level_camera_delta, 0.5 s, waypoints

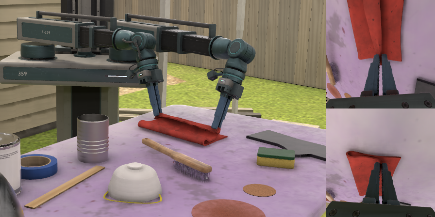R -4 427 1716, 23 91 -35, 67 11 74, 4. L 172 424 1558, -30 89 -34, 59 46 67, 5. Camera 465, 1 23 97, 100 -3 0

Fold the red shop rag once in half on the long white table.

R505509507509500506523 L503509505507500494520
